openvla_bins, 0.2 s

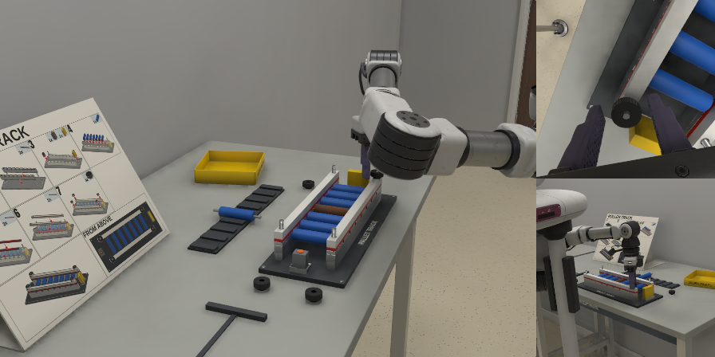R 234 -16 1376, 1 94 34, -95 11 -28, 44. Base. Camera 1354, -1 -94 -34

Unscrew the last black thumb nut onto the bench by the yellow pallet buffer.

128 128 128 128 128 128 9 128 128 128
